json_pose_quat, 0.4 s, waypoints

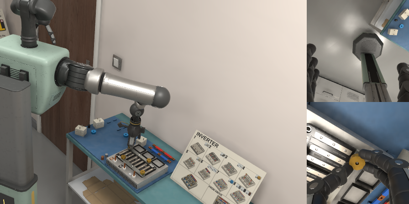R 372 -412 88, -1 0 -100, 99 17 -1, 13, tips 0 -16 144, 23 10 146, 0 14 145, -23 88 141. L 438 209 547, 0 0 -100, 0 -100 0, 126, tips 0 76 145, 23 -74 147, 0 -74 147, -23 -74 147. Base. Camera -1084 -878 1239, 84 22 -49, 33 -93 14
{"right": {"position": [0.372, -0.412, 0.088], "rotation": [0.002, -0.643, -0.766, 0.004], "gripper": 0.013, "thumb": [0.000, -0.016, 0.144], "index": [0.023, 0.010, 0.146], "middle": [0.000, 0.014, 0.145], "ring": [-0.023, 0.088, 0.141]}, "left": {"position": [0.438, 0.209, 0.547], "rotation": [0.000, -1.000, 0.000, 0.001], "gripper": 0.126, "thumb": [0.000, 0.076, 0.145], "index": [0.023, -0.074, 0.147], "middle": [0.000, -0.074, 0.147], "ring": [-0.023, -0.074, 0.147]}, "base": [0.000, 0.000, 0.000]}

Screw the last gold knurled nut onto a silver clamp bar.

{"right": {"position": [0.371, -0.412, 0.089], "rotation": [0.003, -0.708, -0.706, 0.005], "gripper": 0.000, "thumb": [0.000, 0.000, 0.137], "index": [0.023, -0.002, 0.140], "middle": [0.000, 0.003, 0.141], "ring": [-0.023, 0.089, 0.140]}, "base": [0.000, 0.000, 0.001]}
